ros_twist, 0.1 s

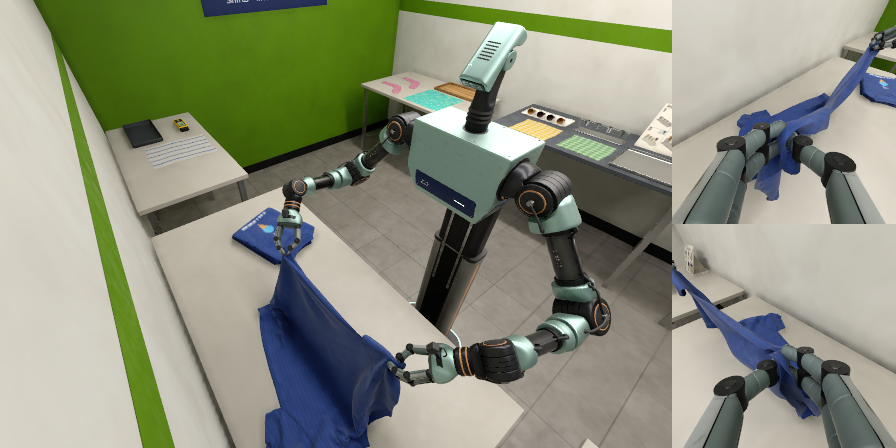R 571 -256 1121, 58 64 -50, 74 -67 0, 0, tips 0 -5 146, 12 5 148, -12 4 146. L 541 251 1130, 58 -64 -50, -74 -67 0, 0, tips 0 7 146, 12 -6 148, -12 -6 147. Base. Camera 855 438 1895, -44 -61 -67, -81 59 0

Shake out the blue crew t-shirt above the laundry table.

right_twist: {linear: {x: -0.037, y: -0.030, z: -0.053}, angular: {x: -0.06, y: 0.06, z: 0.02}}
right_gripper: {position: 0.001}
right_thumb: {thumb_x: 0.000, thumb_y: 0.000, thumb_z: 0.000}
right_index: {index_x: 0.000, index_y: 0.000, index_z: 0.000}
right_middle: {middle_x: 0.000, middle_y: 0.000, middle_z: 0.000}
left_twist: {linear: {x: -0.071, y: -0.031, z: -0.065}, angular: {x: 0.08, y: 0.09, z: 0.00}}
left_gripper: {position: 0.000}
left_thumb: {thumb_x: 0.000, thumb_y: 0.000, thumb_z: 0.000}
left_index: {index_x: 0.000, index_y: 0.000, index_z: 0.000}
left_middle: {middle_x: 0.000, middle_y: 0.000, middle_z: 0.000}
cmd_vel: {linear: {x: 0.000, y: 0.000}, angular: {z: 0.00}}
